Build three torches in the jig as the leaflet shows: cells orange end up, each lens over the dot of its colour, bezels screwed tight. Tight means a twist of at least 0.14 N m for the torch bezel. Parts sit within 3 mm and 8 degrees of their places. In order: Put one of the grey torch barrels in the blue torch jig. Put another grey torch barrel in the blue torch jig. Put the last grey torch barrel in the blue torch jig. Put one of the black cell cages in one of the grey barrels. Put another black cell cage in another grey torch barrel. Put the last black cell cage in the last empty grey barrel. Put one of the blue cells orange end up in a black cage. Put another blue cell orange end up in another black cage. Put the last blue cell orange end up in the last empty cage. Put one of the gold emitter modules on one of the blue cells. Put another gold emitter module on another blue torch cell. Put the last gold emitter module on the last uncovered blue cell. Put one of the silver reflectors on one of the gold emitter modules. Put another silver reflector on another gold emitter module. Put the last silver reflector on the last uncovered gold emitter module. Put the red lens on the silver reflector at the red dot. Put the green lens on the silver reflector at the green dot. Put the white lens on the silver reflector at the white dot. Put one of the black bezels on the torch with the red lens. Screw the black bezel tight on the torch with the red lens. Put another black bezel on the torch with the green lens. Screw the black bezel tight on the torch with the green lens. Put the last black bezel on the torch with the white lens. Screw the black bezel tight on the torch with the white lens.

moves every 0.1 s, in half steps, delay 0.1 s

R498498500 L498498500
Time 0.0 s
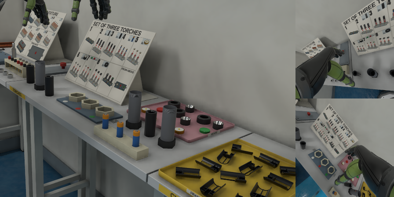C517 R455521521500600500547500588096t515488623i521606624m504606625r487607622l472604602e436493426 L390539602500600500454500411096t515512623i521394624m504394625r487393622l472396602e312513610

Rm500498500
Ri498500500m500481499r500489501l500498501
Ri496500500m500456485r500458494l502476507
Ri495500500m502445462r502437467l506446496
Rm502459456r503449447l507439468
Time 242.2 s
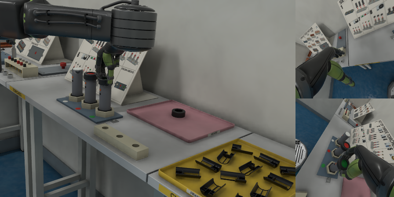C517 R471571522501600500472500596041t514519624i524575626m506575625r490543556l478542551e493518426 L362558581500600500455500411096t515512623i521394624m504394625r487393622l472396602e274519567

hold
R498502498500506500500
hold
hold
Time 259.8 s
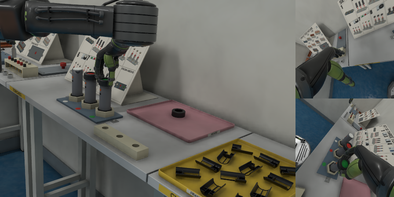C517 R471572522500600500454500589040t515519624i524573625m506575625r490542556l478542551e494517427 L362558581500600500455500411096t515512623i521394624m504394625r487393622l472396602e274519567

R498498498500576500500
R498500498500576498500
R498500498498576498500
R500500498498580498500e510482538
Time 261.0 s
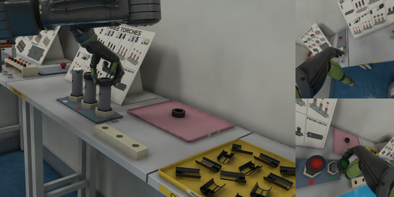C517 R471572522500600502600500501040t515519624i524573625m506575625r490543556l478542551e495506469 L362558581500600500455500411096t515512623i521394624m504394625r487393622l472396602e274519567

R498500494496590500500t502516497i499492499e470452570
R498500496498562500500t501508499i500496499m500496499e478462541
R500498498498526500500t499500500i500501500m500501500
R500498498498486500500t499498500i500502500m500502500
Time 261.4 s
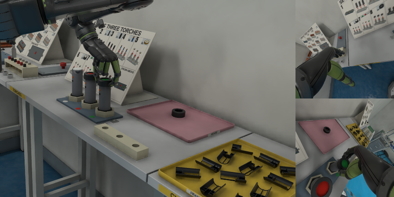C517 R471572522500600501585500447042t516518625i524574625m507575625r490543556l478542551e491498479 L362558581500600500455500411096t515512623i521394624m504394625r487393622l472396602e274519567

R500498496498446500500t499496500i500504500m500504500
R500498496500418500500t499493500i500507500m500507500r500498502l500499502
R500498498500402500500t499493500i500506500m500505500r500499504l500499503e518498431
R500498498500396500500t500497500r500498507l501498506
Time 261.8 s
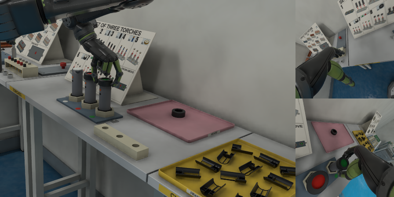C517 R471572522500600500600500500055t515512625i524581625m507582625r490542557l478541552e494498469 L362558581500600500454500411096t515512623i521394624m504394625r487393622l472396602e274519567

R498498498502394500500i500501500l500500504e526538381
R500496498502396500500r500499503l500500502
R502496498502400500500t500501500r500500502l500500502
R500498498502406500500r500500502
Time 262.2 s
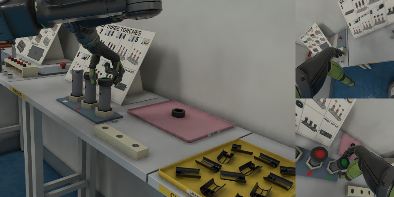C517 R471572522500600499577501564056t515511625i524582625m507582625r490541563l478540556e497507443 L362558581500600500455500411096t515512623i521394624m504394625r487393622l472396602e274519567

R500498498502412500500
R500496500502416500500r500500502l501500501
R500496500502420500500l501500501
R502498500502424500500
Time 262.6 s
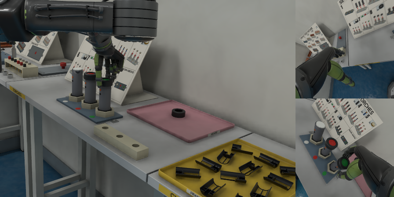C517 R471572522501600499520501598056t515512625i524582625m507582625r490541565l478540558e494515426 L362558581500600500455500411096t515512623i521394624m504394625r487393622l472396602e274519567

R502498500500426502500r500499501l500499501
R502498500500424502500
R502498502502424500500
R500498502502422500500
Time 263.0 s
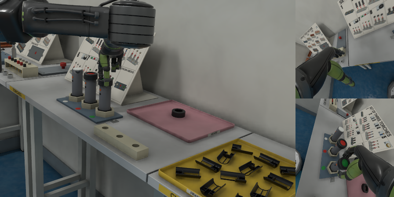C517 R471572522500600500464500593056t515512625i524582625m507582625r490540566l478539559e494515428 L362558581500600500455500411096t515512623i521394624m504394625r487393622l472396602e274519567

R498498500500414500500e515490555
R498498500500404500500
R498500500500398500500
R498498500502396500500
